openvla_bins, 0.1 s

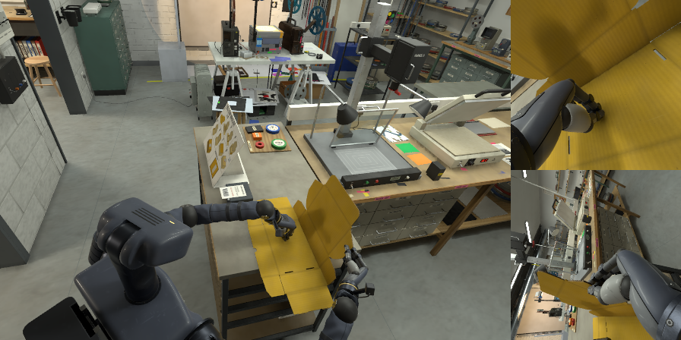R 333 279 1000, -16 -76 63, 87 19 45, 0, tips 14 38 124, 21 49 125, 4 52 125, -13 53 122, -28 52 109. L 126 292 1215, -7 77 64, -94 16 -30, 0, tips 14 -48 122, 22 -48 125, 7 -49 125, -12 -51 122, -27 -53 110. Base. Camera 1860, 8 -77 -63

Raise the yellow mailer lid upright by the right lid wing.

128 128 128 128 128 128 0 128 128 128 128 128 128 128 128 128 128 128 128 128 128 128 128 128 128 128 128 128 0 128 128 128 128 128 128 128 128 128 128 128 128 128 128 128 128 128 128
